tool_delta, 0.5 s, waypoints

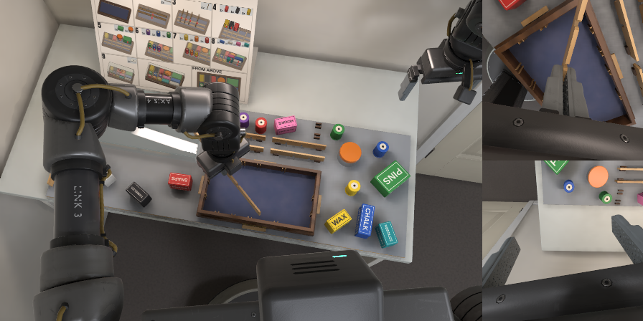R 371 780 441, 0 100 0, -100 0 -8, 110. L -49 989 355, 0 100 0, 79 0 61, 3. Base. Camera 1113, -1 93 36, 100 1 0

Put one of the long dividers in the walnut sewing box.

R500500501 L447541501500499436497 B500500500
